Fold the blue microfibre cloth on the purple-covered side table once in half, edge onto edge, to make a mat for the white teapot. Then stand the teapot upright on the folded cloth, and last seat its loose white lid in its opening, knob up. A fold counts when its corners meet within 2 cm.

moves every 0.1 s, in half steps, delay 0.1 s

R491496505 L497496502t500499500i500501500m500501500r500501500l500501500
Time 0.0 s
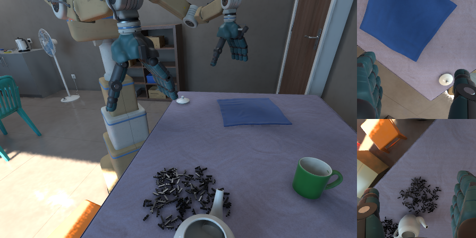C529 R468547386500600500586500551156t500404681i543593684m514593684r486593684l457593684e405480442 L564550509500600501414500449157t500597680i543407683m514407683r486407683l457407683e521497579

R489494504 L495496496500510500500t500494500i500506500m500506500r500506500l500506500
R482490501 L495494487500528500500t500488500i500512500m500512500r500512500l500512500
R473488497 L493494479500544500500t500488500i500512500m500512500r500512500l500512500
R468488493 L493492474499554498500t500489500i500511500m500511500r500511500l500511500
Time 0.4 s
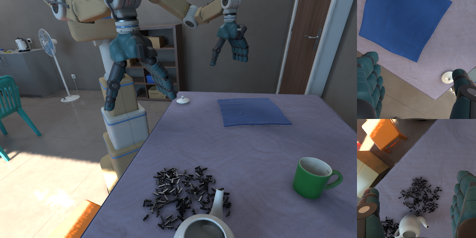C529 R467547385500600500586500551156t500404681i543593684m514593684r486593684l457593684e404481442 L564550507499600501408500461149t500590681i543415684m514415684r486415684l457415684e521498578

R468488493 L492492473499558498500t500490499i500511500m500511500r500511500l500511500
R469488494 L492492473500558500500t500490500i500511500m500511500r500511500l500511500
R469486494 L492494473500558500500t500490500i500511500m500511500r500511500l500511500
R469488494500500500500 L493494472499558498500t500490500i500511500m500511500r500511500l500511500
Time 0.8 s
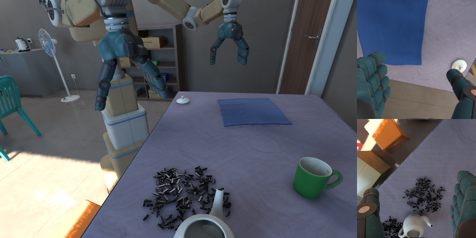C529 R460545382500600500586500551156t500404681i543593684m514593684r486593684l457593684e399486441 L562550500499600501400499510122t500577681i543429684m514429684r486429684l457429684e520500570

R470488492 L492494473499558498500t500490500i500511500m500511500r500511500l500511500
R470488492 L493494474499558498500t500490500i500511500m500511500r500511500l500511500
R470486492 L493494474500558500500t500490500i500511500m500511500r500511500l500511500
R471488493 L493494472500558500500t500490500i500511500m500511500r500511500l500511500
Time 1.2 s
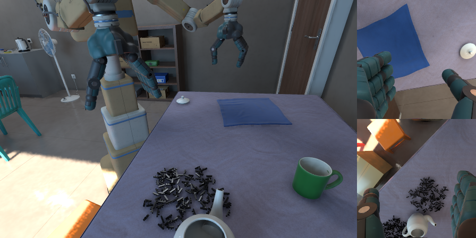C529 R455543380501600499586500551156t500404681i543593684m514593684r486593684l457593684e396488440 L561549494500600500412500547102t500568681i543440684m514440684r486440684l457440684e519502565

R470488492 L492492470499558498500t500490500i500511500m500511500r500511500l500511500
R470488492 L492494473499558498500t500490500i500512500m500512500r500512500l500512500
R470488492 L492494473499558498500t500490500i500512500m500512500r500512500l500512500
R470488492 L493492474499558498500t500489500i500512500m500512500r500512500l500512500
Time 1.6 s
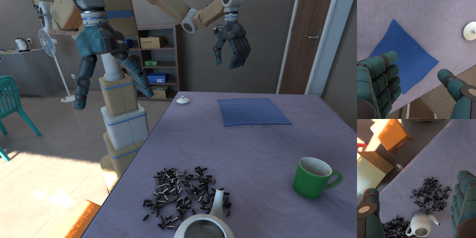C529 R450541378501600500586500551156t500404681i543593684m514593684r486593684l457593684e392490438 L560549488499600500441499580079t500558681i543453684m514453684r486453684l457453684e518503558

R470488492 L492492473499558498500t500489500i500513500m500513500r500513500l500513500
R470488492 L492494473501558497500t500489500i500506500m500506500r500506500l500506500
R470488492 L493494472499558498500t500488499i500506499m500506499r500506499l500506499
R470486492 L493494472500558500500t500488500
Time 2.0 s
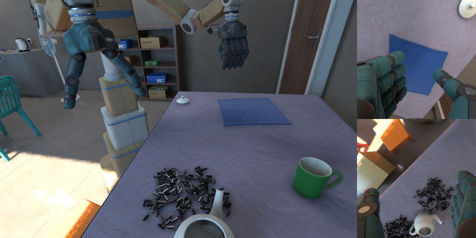C529 R443539375501600499586500551156t500404681i543593684m514593684r486593684l457593684e388492436 L559548481500600500487500599055t500546681i543465684m514465684r486466684l457466684e517503550

R470488492 L493494472500558500500t500492500i500501500m500501500r500501500l500501500
R473488492 L492492473499558498500t500495499i500504500m500504500r500504500l500504500
R470488492 L493492474499558498500i500502500m500502500r500502500l500502500
R470488492 L492494473499558498500t500497499i500501500m500501500r500501500l500501500
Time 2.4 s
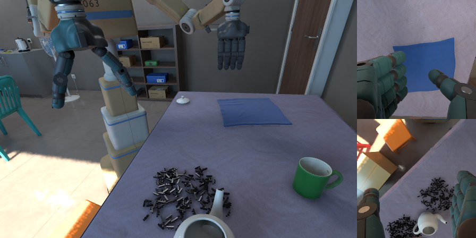C529 R438537373501600499586500551156t500404681i543593684m514593684r486593684l457593684e384493435 L558548474499600500531500595044t500539680i543469683m514469683r486469683l457469683e515503543

R470488492 L492494473499558498500t500490498i500503499m500503499r500503499l500503499
R472488491 L492492473499558498500t500498500i500499500m500499500r500499500l500499500
R472488491 L492494473499558498500t500498500i500501500m500501500r500501500l500501500
R470488492 L493494472499558498500i500499501m500499501r500499501l500499501
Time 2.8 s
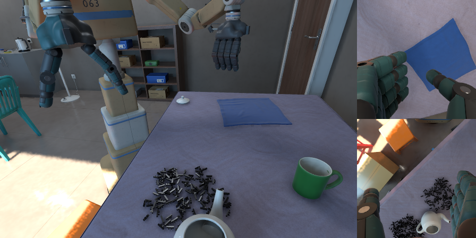C529 R432535371501600499586500551156t500404681i543593684m514593684r486593684l457593684e380493433 L557548468500600500569500573039t500534680i543470683m514470683r486470683l457470683e514502537

R470488492 L492494473500558500500i500499500m500499500r500499500l500499500
R472488491 L492492473499558498500t500500501
R473488492 L493492474499556498500
R473488492 L493494474499552498500
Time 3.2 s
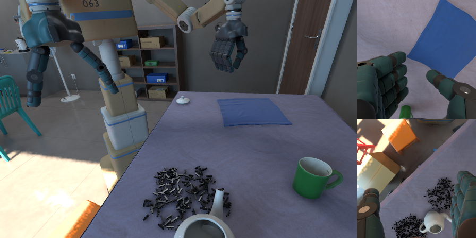C529 R427533369501600499586500551156t500404681i543593684m514593684r486593684l457593684e377493432 L556547463500600500591500541040t500535680i543469683m514469683r486469683l457469683e513501533

R475490493 L492494477499548498500
R478490494 L494494481499544498500
R479490496 L493494483499538498500
R482492496 L494494485500534500500
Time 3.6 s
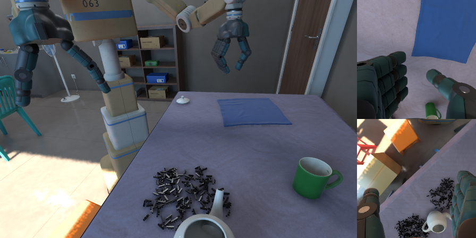C529 R423531367500600500586500551156t500404681i543593684m514593684r486593684l457593684e374493430 L555547458500600500600500507040t500535681i543469683m514469683r486469683l457469683e512499527

R487494498 L494494490500522500500
L495494496499510498500
hold
hold
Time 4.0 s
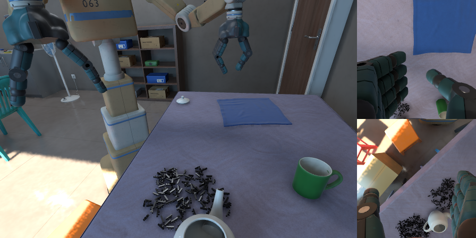C529 R421531366500600500586500551156t500404681i543593684m514593684r486593684l457593684e373493429 L555547455500600500600500492040t500535681i543469683m514469683r486469683l457469683e511499525

L497496504500498500500
R497496502
hold
R493494504
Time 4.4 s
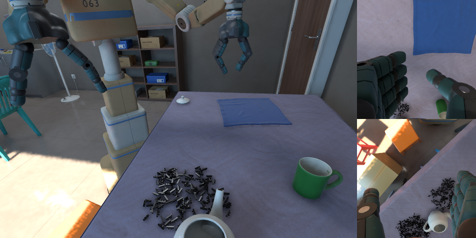C529 R421531366500600500586500551156t500404681i543593684m514593684r486593684l457593684e373493429 L555547456500600500600500493040t500535681i543469683m514469683r486469683l457469683e511499525

hold
hold
R495496503
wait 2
R497500502 L497500502
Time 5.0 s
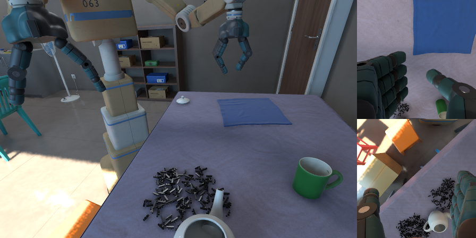C529 R420530366500600500586500551156t500404681i543593684m514593684r486593684l457593684e372493429 L555547456500600500600500493040t500535681i543469683m514469683r486469683l457469683e511498525

R497510502e509500495 L497508502e500502484
R497522502e509514495 L497520502e500516484
R497532502e509524495 L497530502e500528484
R498540501e509530495 L498538501e498532485
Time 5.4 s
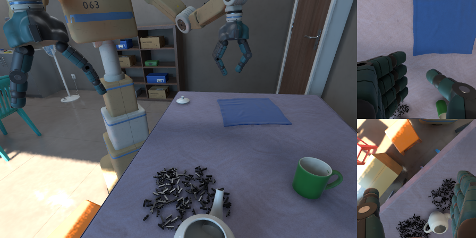C529 R420534366500600500586500551156t500404681i543593684m514593684r486593684l457593684e372498429 L555551456500600500600500493040t500535681i543469683m514469683r486469683l457469683e511503525

R497548502e508534498 L497548502e497536486
R497548504e508534498 L497548502e497536486
R497540502e509532495 L497540502e499534487
R497540502e509532495 L497538502e499534487
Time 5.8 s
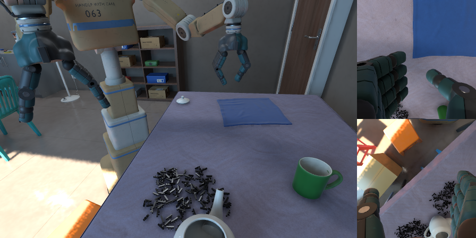C529 R421545366500600500586500551156t500404681i543593684m514593684r486593684l457593684e372507430 L555561456500600500600500493040t500535681i543469683m514469683r486469683l457469683e511513525

R497538502e509530495 L497536502e499532487
R497538502e509530495 L497536502e499532487
R497536502e508530493 L497534502e501532486
R497538502e508532493 L497536502e499534487
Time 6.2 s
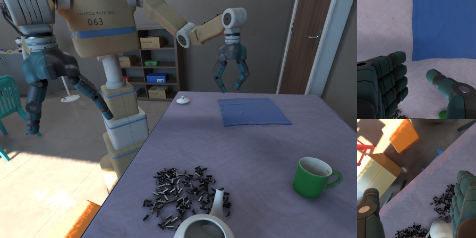C529 R421553366500600500586500551156t500404681i543593684m514593684r486593684l457593684e372514430 L555569456500600500600500493040t500535681i543469683m514469683r486469683l457469683e511520525

R497538502e509532495 L497536502e499534487
R497538502e509532495 L497538502e499534487
R497538502e509532495 L497538504e499534487
R497538504e509532495 L497536502e501534486
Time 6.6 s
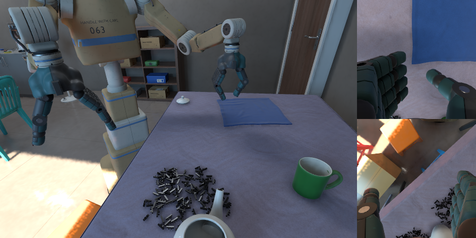C529 R420562366500600500586500551156t500404681i543593684m514593684r486593684l457593684e372523429 L555578456500600500600500493040t500535681i543469683m514469683r486469683l457469683e511529525

R497538504e509532495 L497536502e501534486
R497538502e508532493 L498536501e501534486
R497536502e508532493 L498536501e502534487
R498534501e508532493 L497534502e502534487
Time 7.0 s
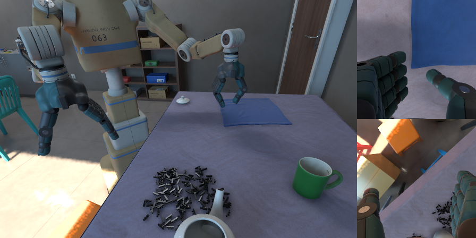C529 R420571367500600500586500551156t500404681i543593684m514593684r486593684l457593684e372533429 L555587456500600500600500493040t500535681i543469683m514469683r486469683l457469683e511538525

R498532501e508530493 L497532502e502534487
R498526501e509528491 L497524502e504532486
R498514501e507516492 L498512501e504518486
hold
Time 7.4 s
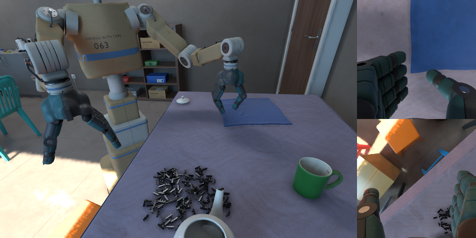C529 R421578366500600499586500551156t500404681i543593684m514593684r486593684l457593684e372542429 L555595456500600500600500493040t500535681i543469683m514469683r486469683l457469683e512547525

L497496502
hold
hold
hold
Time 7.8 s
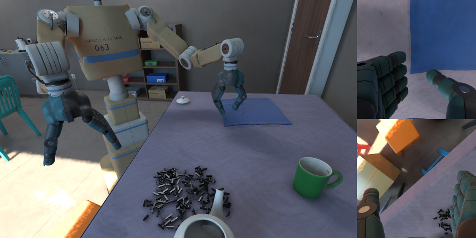C529 R421579366500600499586500551156t500404681i543593684m514593684r486593684l457593684e372542428 L555595456500600500600500493040t500535681i543469683m514469683r486469683l457469683e512548525

L503520501501506502500
R497498502 L510542501499510503500
L511550503499510503500
L508544502500508500500
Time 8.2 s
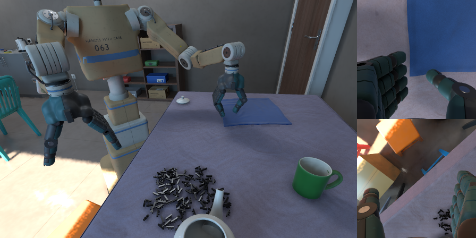C529 R421579366500600500586500551156t500404681i543593684m514593684r486593684l457593684e372543428 L556602456498600500599502489040t500535681i543469683m514469683r486469683l457469683e512548524

L504538503500506500500
R497498502 L501532502
L498526501
L497520502
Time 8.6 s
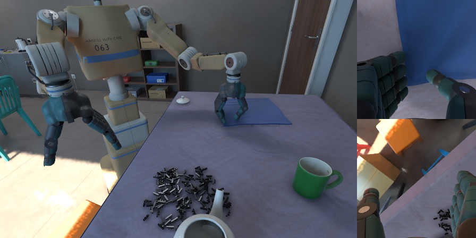C529 R421579366500600500586500551156t500404681i543593684m514593684r486593684l457593684e372543428 L558610456497600501599503485040t500535681i543469683m514469683r486469683l457469683e511548523

L497510502
hold
L495508503499502503500
hold
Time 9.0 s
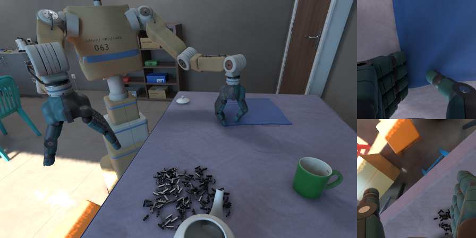C529 R420579366500600500586500551156t500404681i543593684m514593684r486593684l457593684e372542428 L558612456499600500599501485039t500533680i543469683m514469683r486469683l457469683e510549523

Lt500502500
Lt500499500i500502500m500502500r500502500l500502500
Lt500496500i500504500m500504500r500504500l500504500
L494504501
Lt500497501i500504500m500504500r500504500l500504500
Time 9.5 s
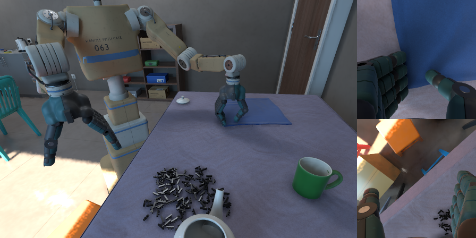C529 R420579366500600500586500551156t500404681i543593684m514593684r486593684l457593684e372542428 L558612456499600500599501484036t500532680i543471683m514471683r486471683l457471683e510549523

Lt500497500i500504500m500504500r500504500l500504500
Lt500497500i500504500m500504500r500504500l500504500
Lt500500501i500504500m500504500r500504500l500504500
Lt500501500i500504500m500504500r500504500l500504500
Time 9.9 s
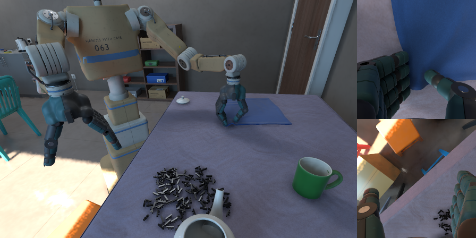C529 R421579366500600500586500551156t500404681i543593684m514593684r486593684l457593684e372543428 L559612455499600500599501484031t500531680i543475683m514475683r486475683l457475683e510549523

L491504505i500504500m500504500r500504500l500504500
Li500504500m500504500r500504500l500504500
L493504504i500504500m500504500r500504500l500504500
Lt500501500i500504500m500504500r500504500l500504500
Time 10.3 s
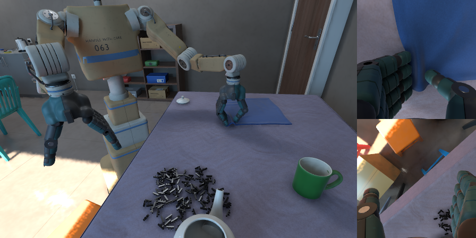C529 R420579366500600500586500551156t500404681i543593684m514593684r486593684l457593684e372543428 L558612455499600500599501484027t500532680i543480683m514480683r486480683l457480683e510549524

Li500504500m500504500r500504500l500504500
Li500504500m500504500r500504500l500504500
Li500504500m500504500r500504500l500504500
Lt500502501i500504500m500504500r500504500l500504500
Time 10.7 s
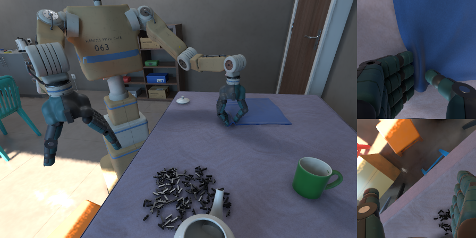C529 R420579366500600500586500551156t500404681i543593684m514593684r486593684l457593684e372543428 L558612456499600500599501484023t500532679i543484683m514484683r486484683l457484683e510549524

Li500504500m500504500r500504500l500504500
Li500504500m500504500r500504500l500504500
Li500504500m500504500r500504500l500504500
Li500504500m500504500r500504500l500504500
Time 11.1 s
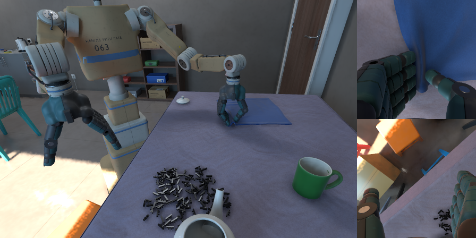C529 R420579366500600500586500551156t500404681i543593684m514593684r486593684l457593684e372543428 L558612456498600500599502484019t500533680i543488683m514488683r486488683l457488683e510549524

Li500504500m500504500r500504500l500504500
L495500503i500504500m500504500r500504500l500504500
L495496503i500504500m500504500r500504500l500504500
L495494503i500504500m500504500r500504500l500504500
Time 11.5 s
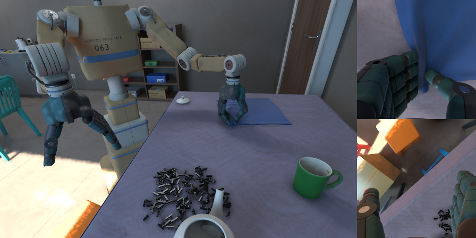C529 R420579366500600500586500551156t500404681i543593684m514593684r486593684l457593684e372543428 L558611456498600500599502484015t500533680i543493683m514493683r486493683l457493683e510549523

Lt500495499i500501499m500501499r500501499l500501499
L497494504t500486496i500504498m500504498r500504498l500504498
Lt500479494i500506497m500506497r500506497l500506497
Li500506497m500506497r500506497l500506497
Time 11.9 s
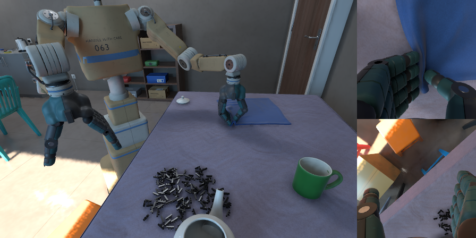C529 R421579366500600500586500551156t500404681i543593684m514593684r486593684l457593684e372543428 L558611456497600500599503484006t500528679i543496682m514496682r486496682l457496682e510549524

Lt500485495i500506498m500506498r500506498l500506498
Li500506498m500506498r500506498l500506498
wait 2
Lt500486495i500506498m500506498r500506498l500506498
L495492503
L493490504
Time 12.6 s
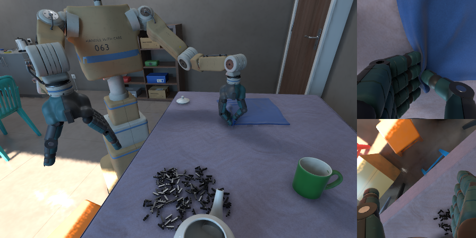C529 R421579366500600500586500551156t500404681i543593684m514593684r486593684l457593684e372543428 L558611456497600500599503484000t500524678i543499682m514499682r486499682l457499682e511549524

Lt500485495
hold
hold
L479494491i500506497m500506497r500506497l500506497
L460492481
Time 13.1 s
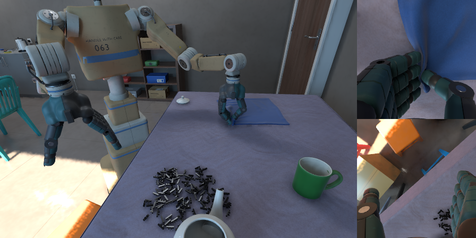C529 R421579366500600500586500551156t500404681i543593684m514593684r486593684l457593684e372543428 L557610456497600500599503484000t500524678i543499682m514499682r486499682l457499682e511549524

L440492472502500499500
L433492466502502499500
L426494461502504499500
L426494461
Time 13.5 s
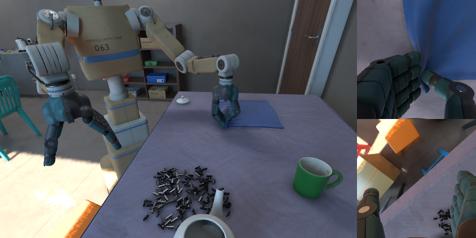C529 R421579366500600500586500551156t500404681i543593684m514593684r486593684l457593684e372543428 L547610450498600501599502484000t500524678i543499682m514499682r486499682l457499682e505553521

L423494461503504501500
L426494461
L426496461501504502500
L427498463501504502500
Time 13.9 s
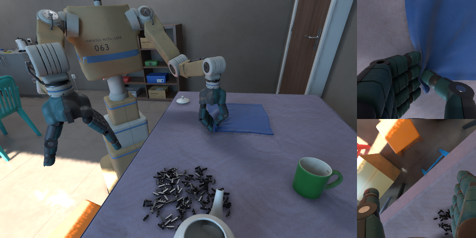C529 R421579366500600500586500551156t500404681i543593684m514593684r486593684l457593684e372543428 L531609442498600502598502481000t500524678i543499682m514499682r486499682l457499682e496556514

L427496463502504499500
L428496465502504499500
L432494465
L438496468501504502500
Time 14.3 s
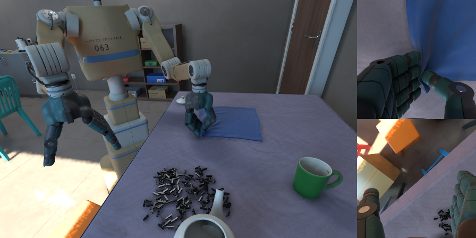C529 R420579366500600500586500551156t500404681i543593684m514593684r486593684l457593684e372543428 L515609433498600504598502478000t500524678i543499682m514499682r486499682l457499682e485557508

L446496473
L453496478500502500500
L460496481500502500500
L467496486
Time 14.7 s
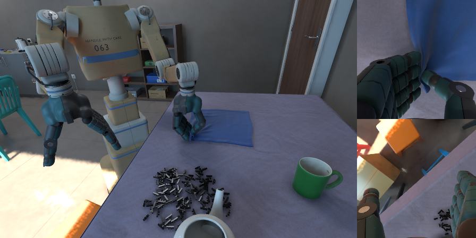C529 R420579366500600500586500551156t500404681i543593684m514593684r486593684l457593684e372543428 L502609426498600505597503476000t500524678i543499682m514499682r486499682l457499682e476555501

L481496495
L493496499
hold
hold
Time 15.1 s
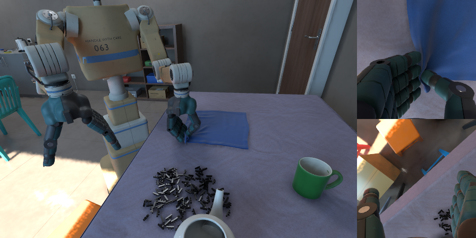C529 R420579366500600500586500551156t500404681i543593684m514593684r486593684l457593684e372543428 L499609424498600505597503476000t500524678i543499682m514499682r486499682l457499682e475555500

hold
hold
L503498505
hold
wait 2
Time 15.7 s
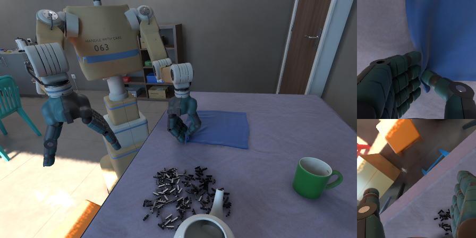C529 R420579366500600500586500551156t500404681i543593684m514593684r486593684l457593684e372543428 L499609424498600505597503476000t500524678i543499682m514499682r486499682l457499682e475555500

hold
L511480503496500497500
L525460500494500497500
L547446494494500497500
L564442492495502498500
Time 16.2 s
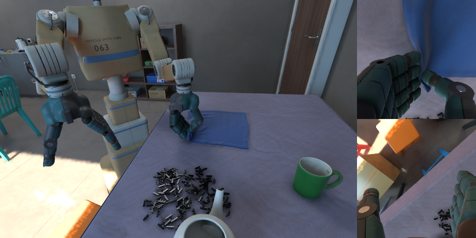C529 R420579366501600500586500551156t500404681i543593684m514593684r486593684l457593684e372543428 L503604424500600502597501476000t500524678i543499682m514499682r486499682l457499682e477555501

L583452488
L591466486
L590486484
L583500485496498497500
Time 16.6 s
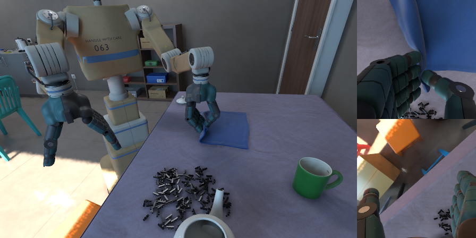C529 R420579366500600500586500551156t500404681i543593684m514593684r486593684l457593684e372543428 L521596420500600501597501475000t500524678i543499682m514499682r486499682l457499682e489544497

L572514489493498495500
L561522494490500494500
L547530499489500492500
L537532500488500491500
